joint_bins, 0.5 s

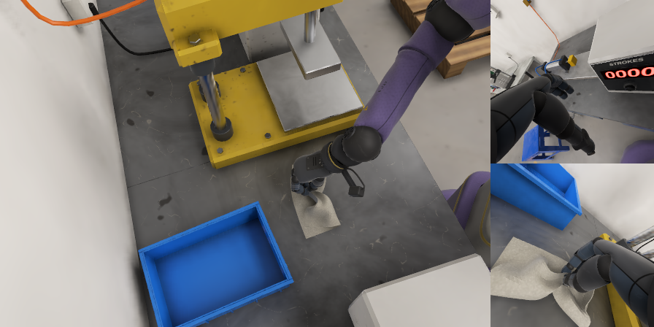R joints -22 29 12 94 -4 -59 71, 276 -553 23, 0 -1 -100, 42 -91 1, 0, tips 16 31 106, 26 42 107, 7 42 107. L joints 32 1 -65 110 -1 -109 65, 353 -42 226, -8 0 -100, -100 0 8, 83, tips 17 11 104, 26 -92 107, 7 -92 107. Torso joints 498. Camera 618 -421 868, -35 -30 -89, -48 87 -11

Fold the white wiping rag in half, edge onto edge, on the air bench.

128 129 128 126 130 131 126 85 123 84 147 128 166 143 128 158 135 128 128 128 128 128 128 128 255 128 128 128 128 128 128 128 128 128 128
